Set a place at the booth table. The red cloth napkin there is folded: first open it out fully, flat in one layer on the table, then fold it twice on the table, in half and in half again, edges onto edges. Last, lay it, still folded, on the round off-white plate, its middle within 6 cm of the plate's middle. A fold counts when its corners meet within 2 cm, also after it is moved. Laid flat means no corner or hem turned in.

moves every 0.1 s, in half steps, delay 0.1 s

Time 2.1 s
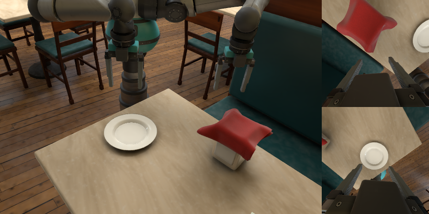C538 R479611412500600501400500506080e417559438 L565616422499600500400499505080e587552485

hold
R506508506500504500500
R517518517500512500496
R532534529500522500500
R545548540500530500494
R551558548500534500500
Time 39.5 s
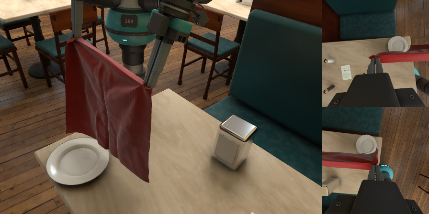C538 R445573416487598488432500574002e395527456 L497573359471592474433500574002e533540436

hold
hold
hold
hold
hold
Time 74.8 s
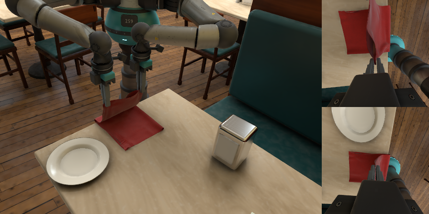C538 R461643422499600502433498574002e402561441 L490643446500600503433498574008e559578444

R518554481 L518552481
R510536489 L511536487e506508506
R505518493 L505518493498500499500
hold
R500500500498500499500 L500500500
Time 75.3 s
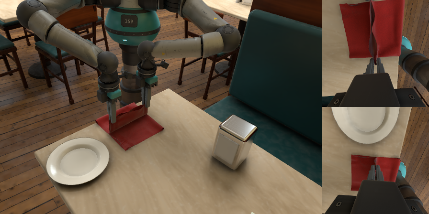C538 R464654418500600501433499574002e406567440 L493653442500600500433500574008e560581446

hold
hold
hold
R508506490 L508506490
R518516479 L519516477
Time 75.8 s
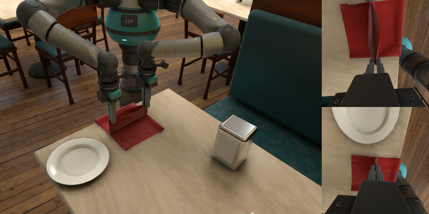C538 R465654417500600500433500574002e407567440 L494654442500600500433500574008e561581446

R527524472 L529524468
R529526468 L533526463
R530528464 L533528461
R530528464 L533528461
R529528468 L532526465
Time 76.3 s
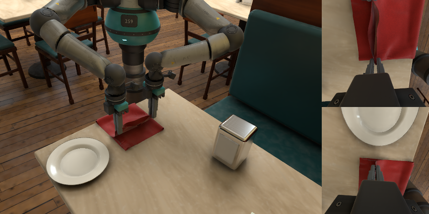C538 R472661408500600500433500574002e418573438 L502661432500600501433499574008e565582450

R525526473 L528524470
R519524477 L521524476
R513520481500500500508 L515522482498500499505
R509512486 L509514486
R508504490500500500512 L506504489500500500508
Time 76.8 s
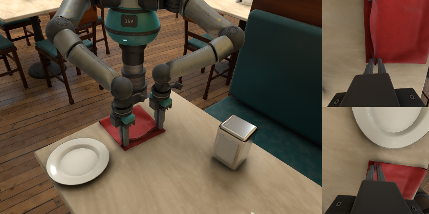C538 R477667402500600500433500574010e426579437 L508666425500600500433500574013e566583451

R507500492 L505500491
R507500492500500500505 L508498490500500500504
R508500490 L508500490
R509500488 L509500488
R509500488 L510500489
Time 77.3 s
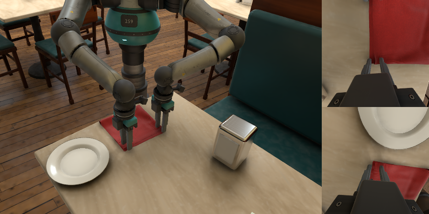C538 R479667400500600501433500574024e430580438 L509666423500600501433500574024e566582451

R509500488 L511500487
L508500490
hold
R500500500
hold
hold
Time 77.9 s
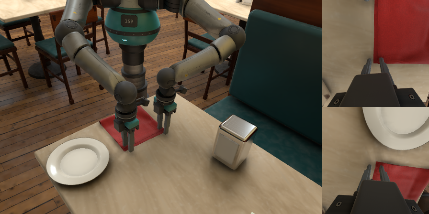C538 R480667398500600501433500574024e432580438 L511666421500600501433500574024e566582451

R500504500 L500504500
R500506500 L500506500
R500508500 L499508502
R501508498 L500508500
R500508500 L500508500
R500508500 L500508500
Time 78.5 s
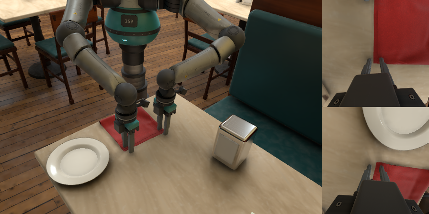C538 R480668398500600500433500574024e433581438 L511668421500600500433500574024e566583451

hold
L500506500
hold
hold
R500496500 L500494500
R500482500 L500482500
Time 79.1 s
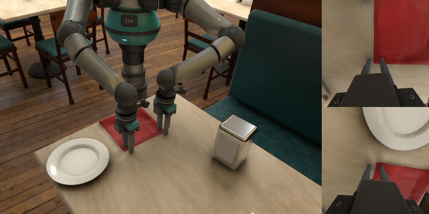C538 R480668398500600501433499574024e433581438 L511667421500600501433499574024e566583451

R500466500 L500466500
R500454500 L500456500
R500460500 L500458500
R500470500 L500470500
R499484502 L500484500
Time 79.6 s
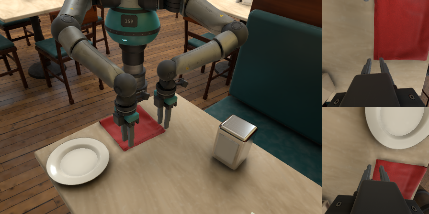C538 R481659398500600500433500574024e430575437 L511658421500600500433500574024e568579452

hold
hold
L500500500
R499500502498500499504
R491500512496500499500 L496502499500502500500
R479500524495500496510 L492504497501504503500
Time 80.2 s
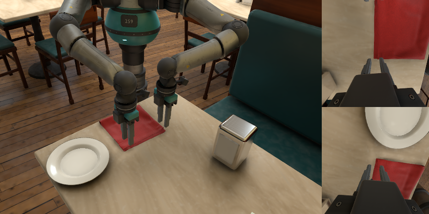C538 R480658399500600500433501574028e427574437 L511657421500600501433500574024e568578452

R462500541490500492500 L486508497501506503500
R449500558487500489512 L482508496503508503500
R443500569488500487500 L481510495503510503500
R442500573488498487509 L479510494503510503500
R445502570488498487500 L483512494504508501500
